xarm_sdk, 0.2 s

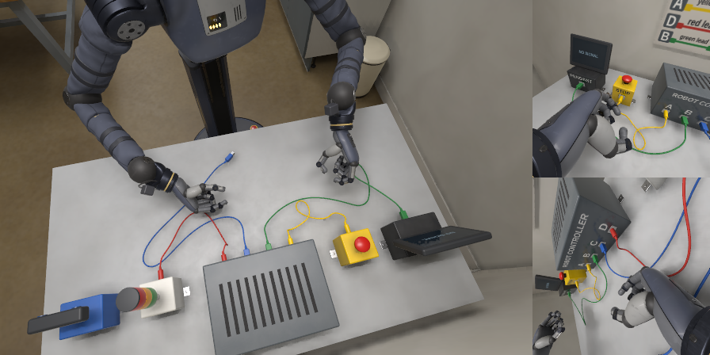R 442 -232 86, 38 92 -7, 63 -31 -71, 15, tips 15 26 124, 15 68 125, 6 44 74, -10 40 66, -21 39 60. L 575 42 133, 18 -67 -72, -97 -26 0, 14, tips 17 -27 106, 17 -68 108, 6 -44 74, -10 -40 66, -21 -40 59. Base. Camera 710 -274 826, -31 23 -92, 55 84 2
right.set_servo_cartesian([442.1, -231.8, 85.7, -95.8, -44.4, -18.2])
right.set_gripper_position(129)
right.move_thumb(15.0, 26.2, 124.3)
right.move_index(15.2, 67.9, 125.5)
right.move_middle(6.2, 43.6, 74.3)
right.move_ring(-9.6, 40.0, 66.1)
right.move_little(-21.4, 38.6, 59.7)
left.set_servo_cartesian([574.7, 42.5, 132.8, -180.0, -44.0, -75.0])
left.set_gripper_position(126)
left.move_thumb(17.1, -26.6, 106.4)
left.move_index(17.1, -67.8, 108.0)
left.move_middle(5.8, -43.8, 73.9)
left.move_ring(-10.0, -40.4, 66.3)
left.move_little(-21.0, -39.6, 59.0)
base.move(0.0, 0.0, 0.0)

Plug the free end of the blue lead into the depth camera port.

right.set_servo_cartesian([425.6, -223.3, 85.9, -101.1, -50.4, -8.3])
right.set_gripper_position(130)
right.move_thumb(14.8, 25.5, 124.4)
right.move_index(14.8, 67.9, 125.6)
right.move_middle(6.1, 43.7, 74.5)
right.move_ring(-9.7, 40.6, 65.3)
right.move_little(-21.2, 38.7, 59.7)
left.set_servo_cartesian([574.8, 42.6, 132.7, -180.0, -44.0, -75.0])
left.set_gripper_position(124)
left.move_thumb(17.1, -26.8, 106.4)
left.move_index(17.2, -67.9, 107.7)
left.move_middle(5.8, -43.5, 73.8)
left.move_ring(-10.0, -40.3, 66.6)
left.move_little(-21.4, -39.6, 58.5)
